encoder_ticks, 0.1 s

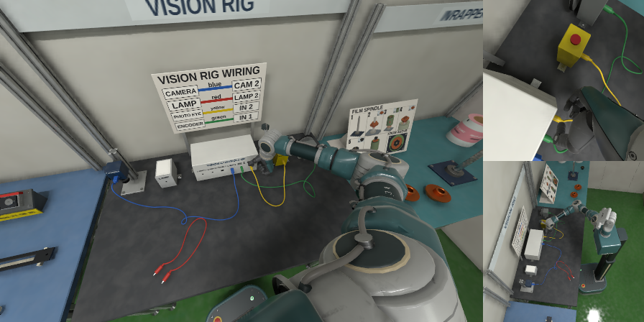R joints 39 60 -57 88 62 -68 139, 538 -325 59, 36 55 -76, -22 -74 -64, 13, tips 18 27 106, 17 67 107, 7 43 74, -10 40 66, -21 40 59. Torso joints 845. Base. Camera 123 -41 712, 57 -30 -77, -47 -88 0
2488,2731,1400,3048,2758,1272,3624,13,18,27,106,17,67,107,7,43,74,-10,40,66,-21,40,59,845,0,0,2048

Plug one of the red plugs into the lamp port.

2458,2826,1418,3164,2778,1282,3626,14,18,26,107,17,68,107,7,43,74,-10,40,66,-21,40,59,845,0,0,2048
